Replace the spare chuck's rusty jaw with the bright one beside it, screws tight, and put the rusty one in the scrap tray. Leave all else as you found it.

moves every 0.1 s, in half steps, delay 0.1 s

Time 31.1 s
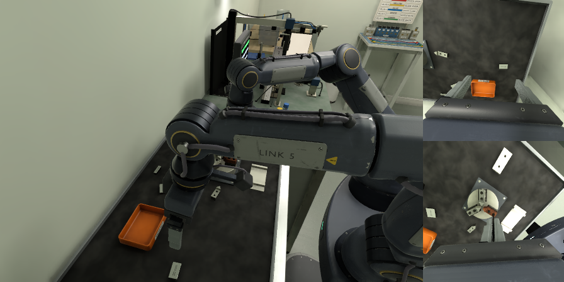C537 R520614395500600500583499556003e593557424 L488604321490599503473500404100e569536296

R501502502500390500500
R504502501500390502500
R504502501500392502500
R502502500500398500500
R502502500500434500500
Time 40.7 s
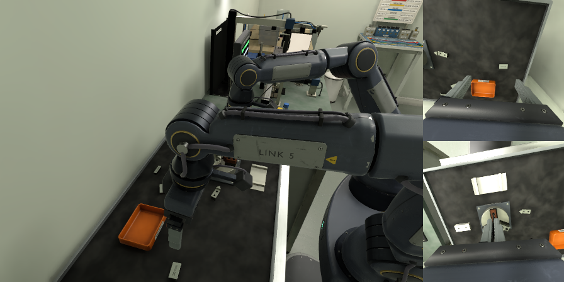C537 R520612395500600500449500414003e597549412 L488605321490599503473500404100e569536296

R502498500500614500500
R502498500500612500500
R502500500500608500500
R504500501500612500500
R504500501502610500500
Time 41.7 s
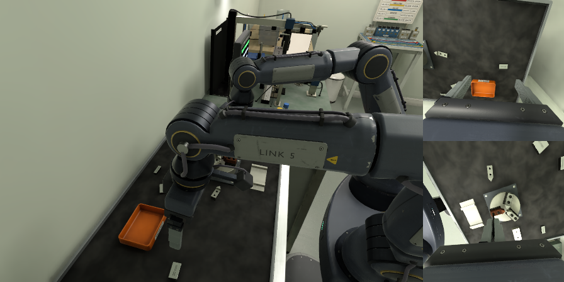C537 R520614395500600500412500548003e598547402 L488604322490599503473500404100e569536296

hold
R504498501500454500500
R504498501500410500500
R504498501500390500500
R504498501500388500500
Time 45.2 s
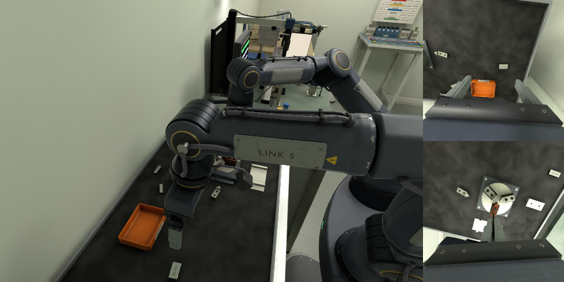C537 R520613395501600500495500600003e591561428 L488605322490599503473500404100e569536296

R504490501500586502500
R504496501500606502500
R504500501500614500500e502492490
R504498501500610500500
R504498501500612500500
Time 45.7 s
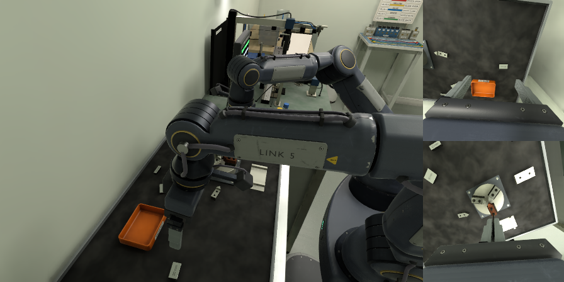C537 R520612395500600500574500568003e593558425 L488604322490599503473500404100e569536296

R504498501500610500500
R502500500500612500500
R502498500500610500500
R504498499500612500500
R504498501500614500500
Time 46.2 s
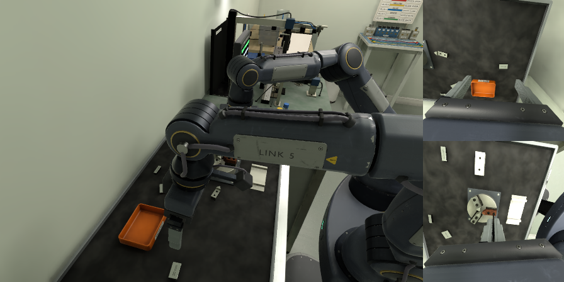C537 R520612395500600500596500473003e594554420 L488605322490599503473500404100e569536296

R504498501500612500500
R504498501500612500500
R504498499500612502500
R504498501500614502500
R502498500500610500500
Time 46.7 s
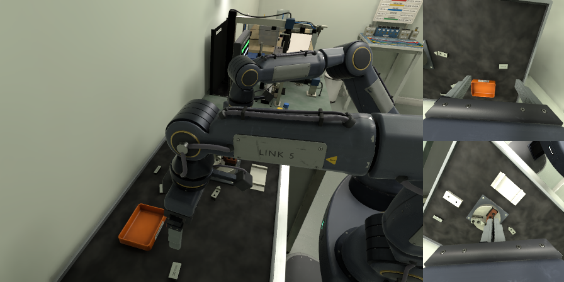C537 R520612395500600500526500404003e596551415 L488605321490599503473500404100e569536296

R502498500498610500500e500498485
R502500500498610500500
R504498501500612500500
R504498499500610500500
R504498499500610502500
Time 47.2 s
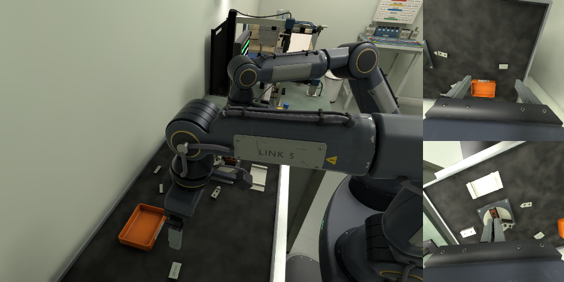C537 R520612395500600500432500427003e597549410 L488605322490599503473500404100e569536296

R504498501500612500500
R502498500500612500500
R502500500500612500500
R502500500500614500500
R504502501500604500500
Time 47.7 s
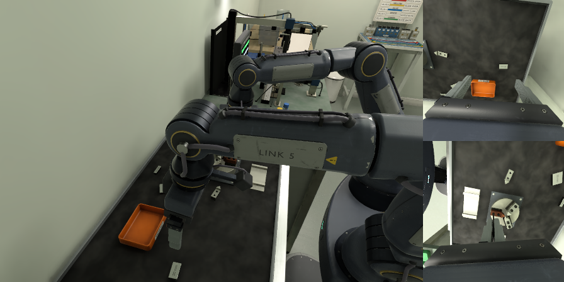C537 R520612395500600500402500521003e598548404 L488605321490599503473500404100e569536296

R504504501500566500500
R504506501
hold
R502502500500500500500
hold
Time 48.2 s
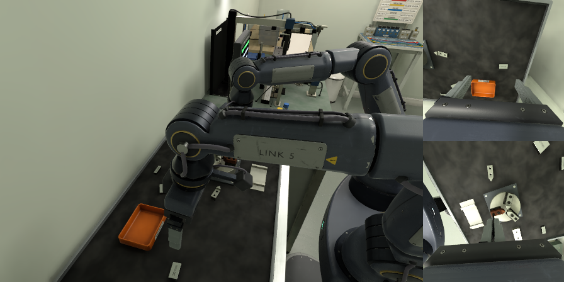C537 R520614395500600500412500548003e598548402 L488605322490599503473500404100e569536296

hold
R504498501500454502500
R504498501500408502500
R504498501500390500500
R502498500500390500500
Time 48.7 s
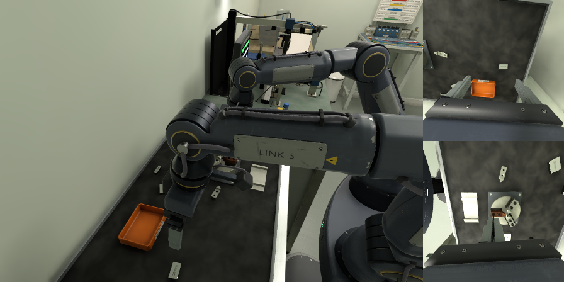C537 R520614395500600500400500499003e598548405 L488605322490599503473500404100e569536296

R502498500500388500500e493508529
R502498500500390500500
R504498501500390500500
R504498501500386502500
R504498501500386502500
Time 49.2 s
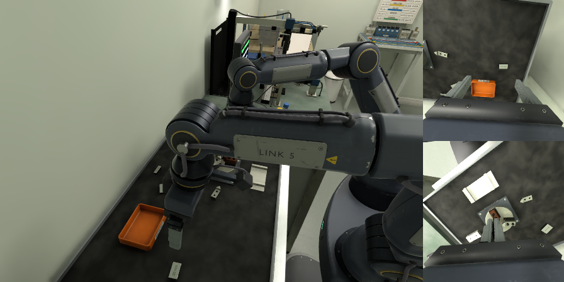C537 R520613395500600500449500414003e597550412 L488605321490599503473500404100e569536296

R502498500500386500500
R502498500500390500500
R502498500500390500500
R502498500500390502500
R502498500500388502500
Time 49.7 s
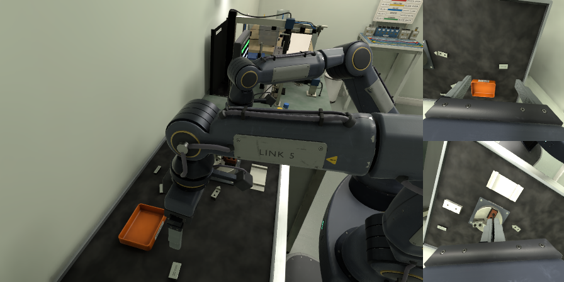C537 R520613395500600500547500412003e595552417 L488605322490599503473500404100e569536296

R502498500500388500500
R502498500500390500500
R502498500500390502500
R504498501500388502500e492516523
R502498500500386502500
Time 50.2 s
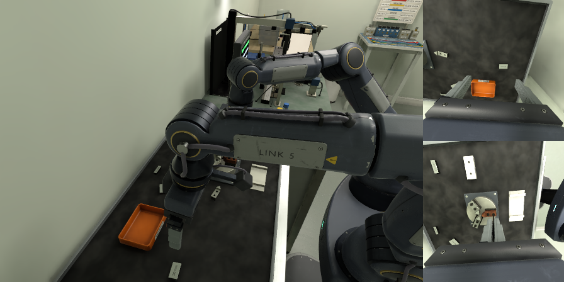C537 R520613395500600500600500494003e594555422 L488605321490599503473500404100e569536296

R502498500500386500500
R502500500500390500500
R502500500500388502500
R502502500498386501500
R502502500500388500500
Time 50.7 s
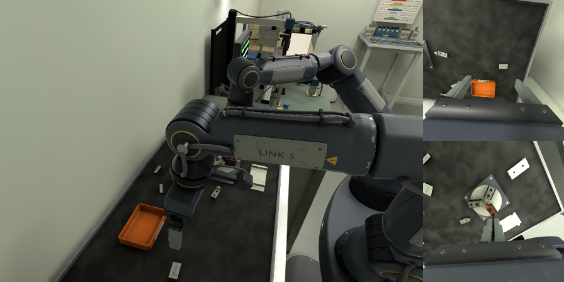C537 R520613395500600500547500588003e592559426 L488604322490599503473500404100e569536296

R502502500500390500500
R502502500500396502500
R502502500500434502500
R502502500500474500500
R502502500500496500500
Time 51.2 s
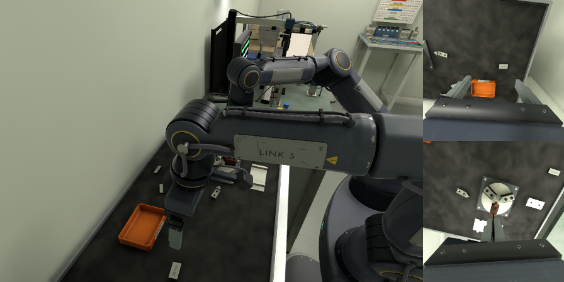C537 R520613395500600500489500599003e591561428 L488604322490599503473500404100e569536296

hold
hold
R502496500
R502490500500510500500
R504488501500546502500e501494496
R504490501500588502500e505490495
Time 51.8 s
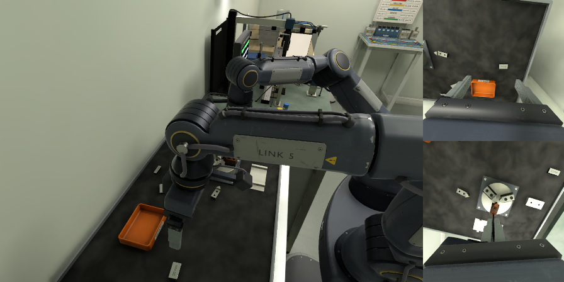C537 R520612395500600500502500600003e591561427 L488605322490599503473500404100e569536296

R504498501500608500500e504490491
R502500500500608500500
R502498500500610500500
R504498499500610500500
R504498501500612500500
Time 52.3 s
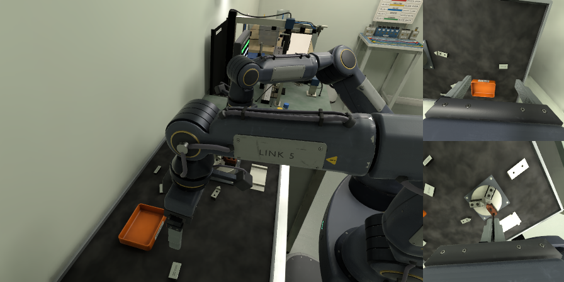C537 R520612395500600500586500551003e593557424 L488605321490599503473500404100e569536296

R504498501500610500500
R504498501500612500500
R504498501500612500500
R504498501500610500500
R502498500500612500500
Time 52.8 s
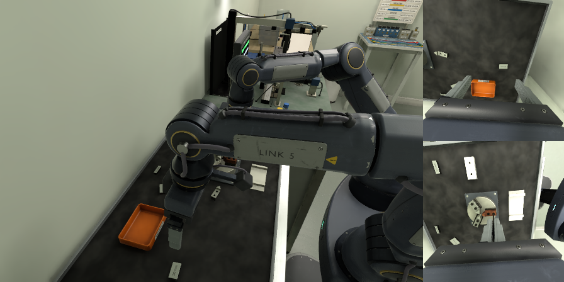C537 R520612395500600500584500445003e595553420 L488605322490599503473500404100e569536296

R504498501500610500500
R504498499500612500500e503494488
R504498499500614500500
R502498500500610500500
R502498500500612502500
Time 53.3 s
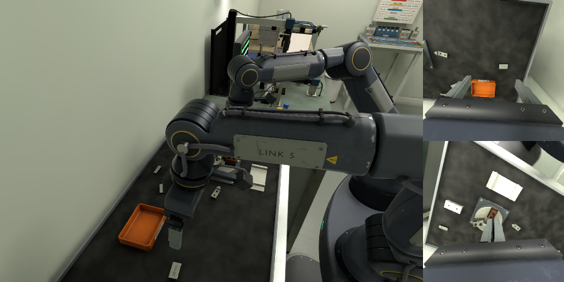C537 R520612395501600500507500400003e596551415 L488605322490599503473500404100e569536296

R504498501500612502500
R504498501500612500500
R504498501498614500500
R502500500500614500500
R502500500500610500500
